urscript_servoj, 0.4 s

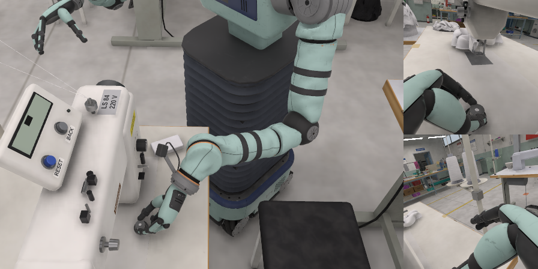R joints 32 44 -5 130 65 -78 107, 526 -154 988, 29 81 -52, 95 -31 3, 81, tips 13 -10 103, 18 89 104, 3 89 105. L joints 25 19 -7 98 14 -62 107, 625 234 770, 59 -48 -65, -63 -77 0, 7, tips 14 -27 104, 13 -56 106, 5 -37 56. Torso joints 180. Camera 798 589 1491, -46 -47 -75, -72 70 1
servoj([0.5619, 0.7632, -0.0807, 2.2751, 1.1346, -1.3592, 1.8732]) # right
rq_move(0) # right
set_thumb([0.013, -0.010, 0.103]) # right
set_index([0.018, 0.089, 0.104]) # right
set_middle([0.003, 0.089, 0.105]) # right
servoj([0.4397, 0.3313, -0.1233, 1.7164, 0.2377, -1.0859, 1.8655]) # left
rq_move(234) # left
set_thumb([0.014, -0.027, 0.104]) # left
set_index([0.013, -0.056, 0.106]) # left
set_middle([0.005, -0.037, 0.056]) # left
set_torso([0.180])

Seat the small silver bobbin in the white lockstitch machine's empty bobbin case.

servoj([0.5630, 0.7627, -0.0817, 2.2728, 1.1344, -1.3586, 1.8721]) # right
servoj([0.4376, 0.3287, -0.1268, 1.6993, 0.2239, -1.0648, 1.8640]) # left
rq_move(255) # left
set_thumb([0.014, -0.032, 0.103]) # left
set_index([0.013, -0.050, 0.104]) # left
